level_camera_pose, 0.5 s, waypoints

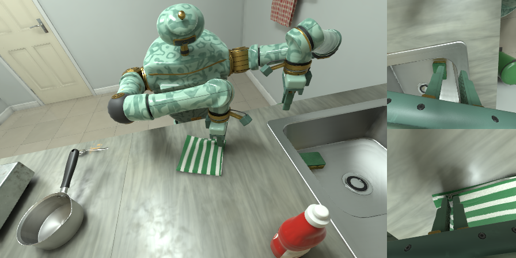R 30 485 421, -1 100 0, -26 0 -97, 7. L 264 395 488, 1 100 1, 27 -1 96, 28. Camera 1312, -10 69 72, 99 14 0
R507621355499600500474500403007 L566599372501600501527499596028

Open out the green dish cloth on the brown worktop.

R502613352501600500437501422006 L552599368
